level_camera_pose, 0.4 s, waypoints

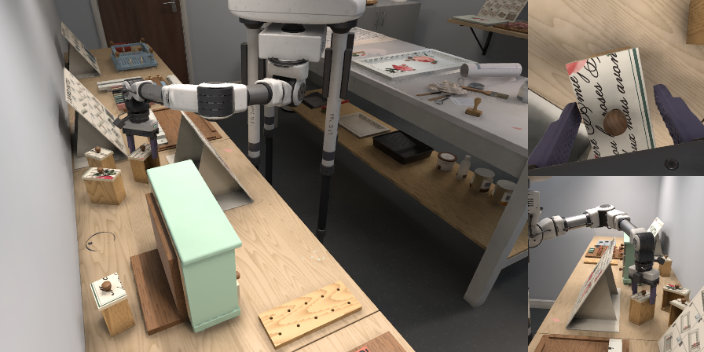R -418 624 1087, -3 99 -12, -96 0 27, 73. Base. Camera 718, 0 55 83, 100 0 0
R395656522497599488404500527073 B500500500

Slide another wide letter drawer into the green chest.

R396656522497599488404500527033
